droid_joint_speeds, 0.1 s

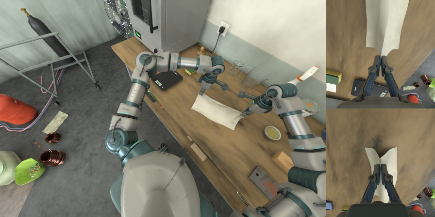R joints 101 26 -83 75 -87 100 -47, 588 -134 1016, 2 1 -100, -99 -12 -2, 3. L joints 115 29 -103 85 -73 88 -28, 553 129 1015, 2 0 -100, -99 -13 -2, 3. Torso joints 306. Base. Camera 84 42 1590, 34 31 -89, 66 -75 0

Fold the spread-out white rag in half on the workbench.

[0.23, -0.17, 0.05, -0.30, -0.20, -0.11, -0.15, 0.94, 0.22, -0.04, 0.06, -0.13, -0.26, -0.04, -0.08, 0.94, 0.000, 0.000, 0.000, 0.00]
